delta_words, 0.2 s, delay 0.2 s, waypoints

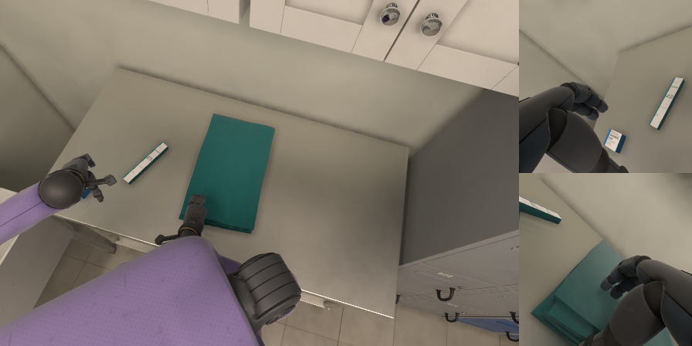R -141 991 305, 6 95 30, 20 -31 93, 65, tips 17 0 106, 26 81 107, 7 81 107. L -376 757 313, 0 100 0, 49 0 -87, 83, tips 17 11 104, 26 -92 107, 7 -92 107. Camera 1034, 6 91 42, 100 -7 0

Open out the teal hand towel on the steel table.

R right 1 down 7 near 1 tipaway 0 open 1t500500500i500500500m500500500 L right 0 tipaway 0
